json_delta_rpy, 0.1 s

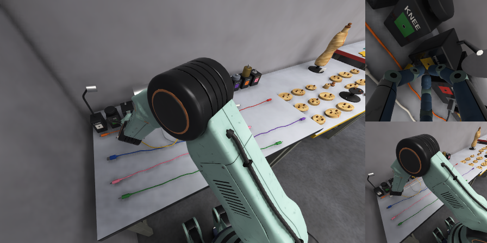R 610 245 55, 83 3 -55, 31 -85 42, 8, tips 0 -12 147, 11 6 147, -10 6 147. Base. Camera 53 181 593, 62 -24 -75, -37 -93 0

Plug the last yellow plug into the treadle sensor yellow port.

{"arm": {"position": {"x": -0.2, "y": 0.7, "z": -0.4}, "rotation": {"roll": 0.0, "pitch": 0.0, "yaw": 0.2}}}
